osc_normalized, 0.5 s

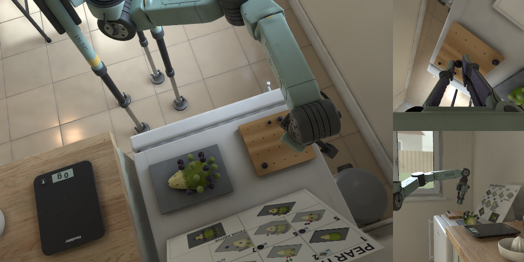R 801 172 968, -8 20 -98, 23 -95 -21, 16. Base. Camera 861 -132 1699, -30 14 -94, 59 81 -6

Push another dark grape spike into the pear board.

[-0.067, -0.525, 0.173, 0.065, 0.183, -0.478, 0.81, 0.000, 0.000, 0.000]
